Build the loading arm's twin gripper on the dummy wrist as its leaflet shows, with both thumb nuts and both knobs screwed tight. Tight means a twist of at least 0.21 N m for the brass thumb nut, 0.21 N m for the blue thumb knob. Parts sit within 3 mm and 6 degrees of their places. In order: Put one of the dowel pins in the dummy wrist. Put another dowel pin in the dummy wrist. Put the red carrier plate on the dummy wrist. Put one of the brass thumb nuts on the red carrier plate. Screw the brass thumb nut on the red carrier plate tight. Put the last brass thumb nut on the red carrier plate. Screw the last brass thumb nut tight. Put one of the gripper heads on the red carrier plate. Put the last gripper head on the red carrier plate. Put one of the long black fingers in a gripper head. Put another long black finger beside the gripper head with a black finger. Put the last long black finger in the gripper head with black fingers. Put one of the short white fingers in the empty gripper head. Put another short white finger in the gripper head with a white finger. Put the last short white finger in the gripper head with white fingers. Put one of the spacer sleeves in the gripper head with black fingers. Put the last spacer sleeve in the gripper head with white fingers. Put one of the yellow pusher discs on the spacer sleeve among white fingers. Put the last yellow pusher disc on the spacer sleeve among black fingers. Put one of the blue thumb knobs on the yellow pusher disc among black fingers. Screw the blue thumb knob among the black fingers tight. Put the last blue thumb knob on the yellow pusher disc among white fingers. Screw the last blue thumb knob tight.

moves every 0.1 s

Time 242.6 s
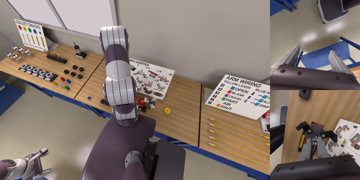C561 R480677347500600500483500599019e482552327 L375674229500600500560500420090e409557217 E431561

R500505499
R500505499
R500505500
R500505500
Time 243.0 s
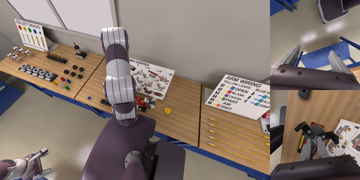C561 R480679347500600500483500599019e482554329 L375674229500600500560500420090e409557217 E431561

R500505499
R500505499
R500505499
R500505499
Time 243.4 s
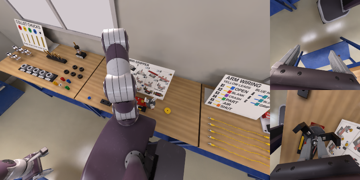C561 R480682347500600500483500599019e482556331 L375674229500600500560500420090e409557217 E431561

R500504499
R500503499
R500502499
hold
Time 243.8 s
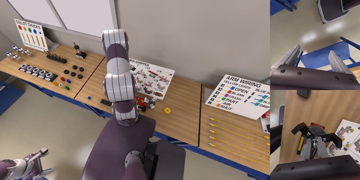C561 R480683347500600500483500599019e482558332 L375674229500600500560500420090e409557217 E431561

hold
hold
R500499499500500500515
R500498499500500500507
R500498500
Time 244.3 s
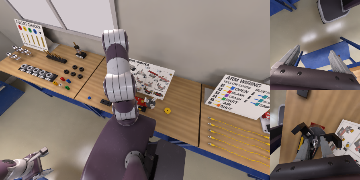C561 R480683347500600500483500599034e482558332 L375674229500600500560500420090e409557217 E431561

hold
hold
hold
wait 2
R501493499
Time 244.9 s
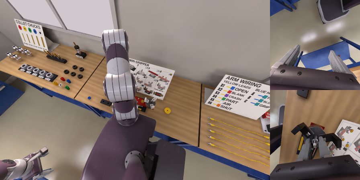C561 R480683347500600500483500599026e482558332 L375674229500600500560500420090e409557217 E431561

R501485499
R501474500
R502466503500499500500
R506468513500495500500
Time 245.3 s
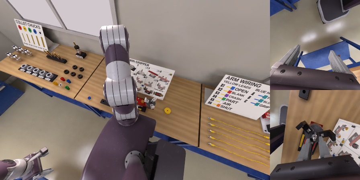C561 R480673348500600501482499598026e483550324 L375674229500600500560500420090e409557217 E431561

R512477525499490500500
R518491539499486500500
R521504548500483500500
R521516547500483500500
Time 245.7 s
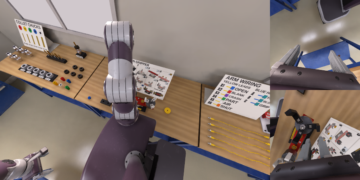C561 R486668363499600500464500593026e487550330 L375674229500600500560500420090e409557218 E431561

R518525539500485499500
R512530524501490499500
R506530511502495500500
R502523503
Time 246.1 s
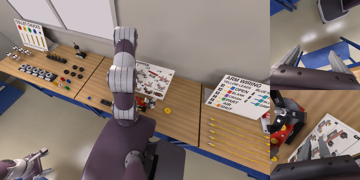C561 R492680375499600499450500586026e490561342 L375674229500600500560500420090e409557217 E431561

R501513500
R500506499
hold
hold
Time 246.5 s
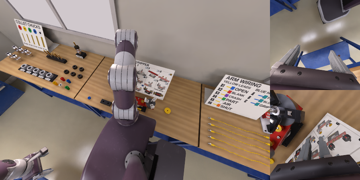C561 R492684375499600500449500586026e491564344 L375674229500600500560500420090e409557217 E431561

hold
B497500500
B489500500
R502499499500500500500 B478500500
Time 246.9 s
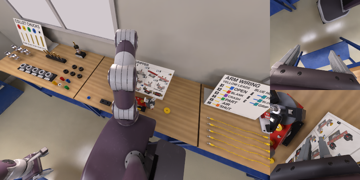C561 R493685375500600500449500586026e492564344 L376675229500600500560500420090e410557217 E431561

B466500500
B455500501
B447499501
B440499500
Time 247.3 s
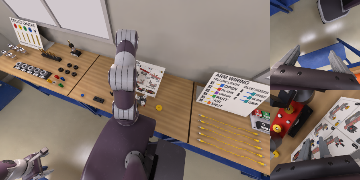C561 R492684375500600500449500586026e488564345 L376674229500600500560500420090e407557218 E431561

R499499499 B436500500
B434500501
B435499501
B438499500
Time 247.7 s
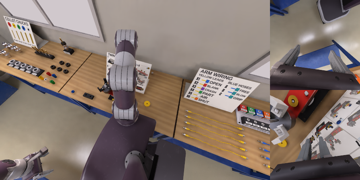C561 R491684375500600500449500586026e487564346 L375674229500600500560500420090e405557219 E431561

B442500500
B450500500
B459500501
B470500501
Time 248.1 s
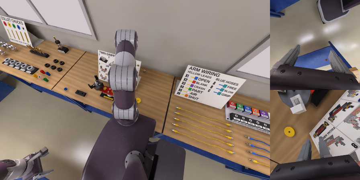C560 R491684375499600500449499586026e487564346 L374674230499600500560501420090e406557218 E431561

B481500500
hold
hold
R499500500500499500508 B500500500
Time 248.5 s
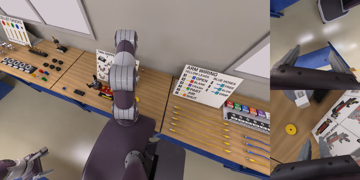C561 R491684375500600500449500586026e490564344 L375674229500600500560500420090e409557217 E431561

R509499499501496500500
R522498499503490501500
R539498502505481502500
R551499507507473501500
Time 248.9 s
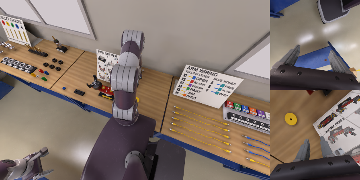C561 R503684377497600505432494573034e497564343 L375674229500600500560500420090e409557217 E431561

R556499514508467500500
R556500521510464499500
R552503529511464498500
R548508536511464497500
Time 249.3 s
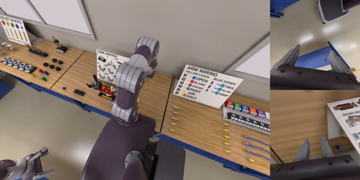C561 R526685387492598517405487528034e512570342 L375674229500600500560500420090e409557217 E431561

R540518544511464496500
R533527552513464495500
R522532559513466494500
R511532560512470494500
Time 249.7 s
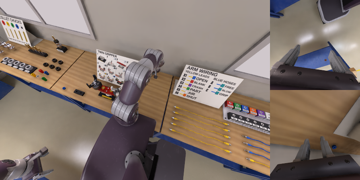C561 R538698410486595527404493475034e521591349 L375674229500600500560500420090e409557217 E431561

R495525553510478495500
R482515542507487497500
R472507532505494498500
R468503524
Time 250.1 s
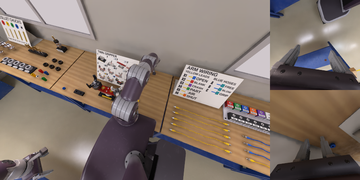C561 R531704427485594531409499458034e518608356 L375674229500600500560500420090e409557217 E431561

R468502519
R473502516
R481502511
R489500507
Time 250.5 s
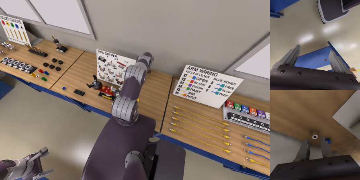C561 R521706433485594532409500458034e512611360 L375674229500600500560500420090e409557217 E431561

R494499503
hold
hold
hold
R502501498
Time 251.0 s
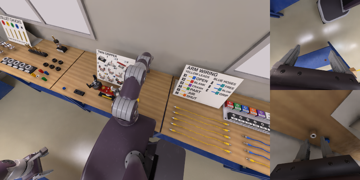C561 R520705434485593532409500458034e511612361 L375674229500600500560500420090e409557217 E431561

R503505498
R503509498
R502512498
R501510499
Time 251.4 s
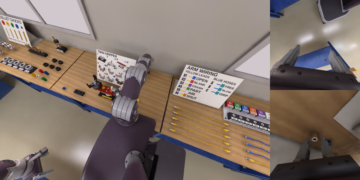C561 R521709433485594532409500458034e512616361 L375674229500600500560500420090e409557217 E431561

R500506499
R500503498
hold
hold
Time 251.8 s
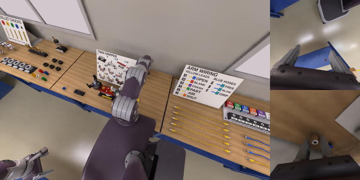C561 R521712433485593532409500458034e512618361 L375674229500600500560500420090e409557217 E431561

R500498499500500500466
hold
hold
hold
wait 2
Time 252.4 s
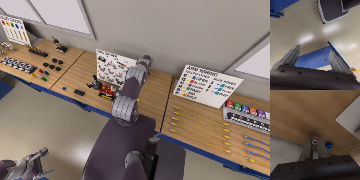C561 R521711433485594532409500458018e512618361 L375674229500600500560500420090e409557217 E431561

R500494499
R501490499
R504488497
R508489493
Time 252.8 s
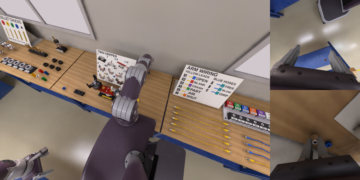C561 R522709433485593532409500458018e512615360 L375674229500600500560500420090e409557217 E431561

R515491489
R522494485
R529495482
R531495478500499500500
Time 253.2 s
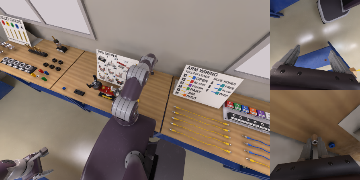C561 R531706428485593532409500458018e518611357 L375674229500600500560500420090e409557217 E431561

R526490472499496499500
R518483466498492498500
R503471456497485496500
R488460447496478495500
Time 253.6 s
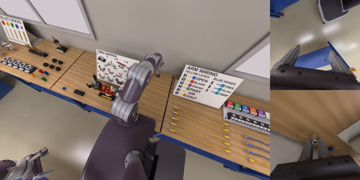C561 R538699413484594529415502447019e522599350 L375674229500600500560500420090e408557217 E431561

R475450442495472495500
R466446441495469496500
R460447445494468497500
R458452450494467498500
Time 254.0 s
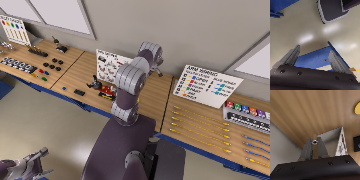C561 R526677390482597518445505417019e514572337 L375674229500600500560500420090e409557217 E431561

R456460453495467499500
R454470456495467500500
R451483460495468502500
R447493463496468503500
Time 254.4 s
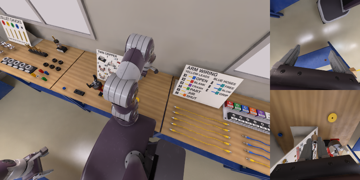C561 R506665371479598502490500401019e502558326 L375674229500600500560500420090e409557217 E431561

R445497467497468504500
R443498471498468505500
R440498474498468506500
R440498477498470507500
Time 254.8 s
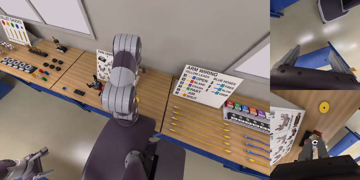C561 R482664359476596488536497407018e491555322 L375674229500600500560500420090e409557217 E431561

R446503482498474508500
R456508488499480507500
R472509494499488505500
R487508497500494503500
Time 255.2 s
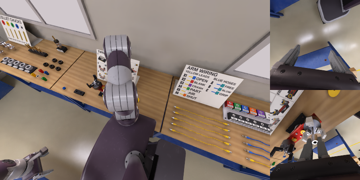C561 R464667353474594478562499422019e484558324 L375674229500600500560500420090e409557217 E431561

R496505498
R499501499
hold
Re498491516
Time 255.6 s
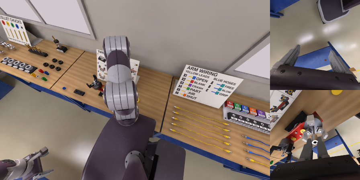C561 R462668353473594478564500423019e483559325 L375674229500600500560500420090e409557217 E431561

hold
hold
R501500499
R501502499
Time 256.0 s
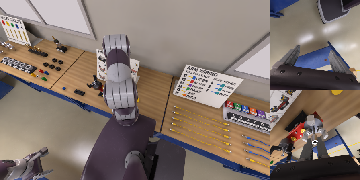C561 R462668353473594478564500423019e483558326 L375674229500600500560500420090e409557217 E431561

R500503499
R499504500
R500504499
R500503499
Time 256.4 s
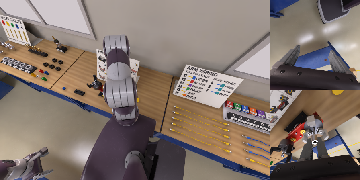C561 R462670353473594478564500423019e483560327 L375674229500600500560500420090e409557217 E431561

R500502499
R500503499
R501504499
R501505499
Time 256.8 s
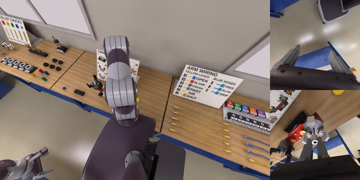C561 R462672353473594478564500423019e483561328 L375674229500600500560500420090e409557217 E431561

R501505499
R501504499
R501504499
R501505499
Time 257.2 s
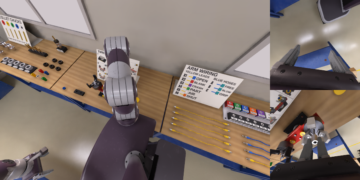C561 R462674353473594478564500423019e483562329 L375674229500600500560500420090e409557217 E431561

R501505499
R501505499
R501505499
R501505499
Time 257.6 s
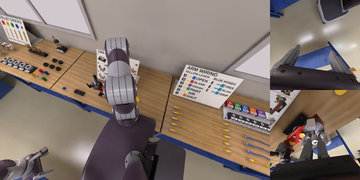C561 R462677353473594478564500423019e483564331 L375674229500600500560500420090e409557217 E431561

R501504499
R501504499
R501505499
R502505499
